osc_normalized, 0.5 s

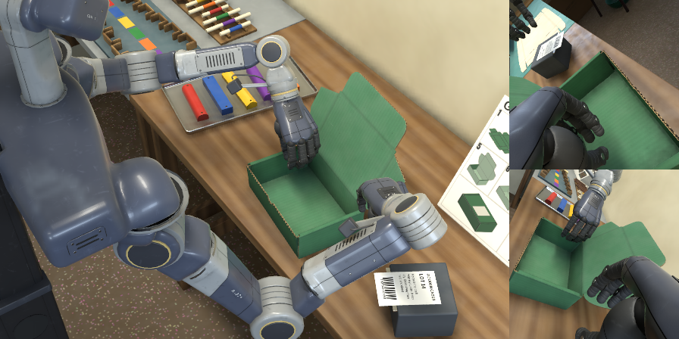R 492 -248 183, 10 24 -97, 36 90 26, 39, tips 15 20 124, 21 74 125, 4 74 126, -13 75 122, -27 77 110. L 512 37 100, 0 0 -100, 18 98 0, 12, tips 15 -34 124, 21 -61 125, 4 -60 125, -13 -61 122, -28 -63 110. Base. Camera -173 -942 1259, 37 61 -70, 84 -55 -3

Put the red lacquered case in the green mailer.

[0.000, 0.000, 0.000, 0.000, 0.000, 0.000, 0.18, 0.000, 0.000, 0.000, 0.000, 0.000, 0.000, 0.000, 0.000, 0.000, 0.000, 0.000, 0.000, 0.000, 0.000, 0.000, -0.008, 0.072, 0.007, 0.000, 0.006, 0.021, 0.65, -0.001, 0.018, 0.000, 0.000, -0.019, 0.000, 0.000, -0.020, 0.000, 0.000, -0.020, 0.000, 0.001, -0.018, 0.000, 0.000, 0.000, 0.000]
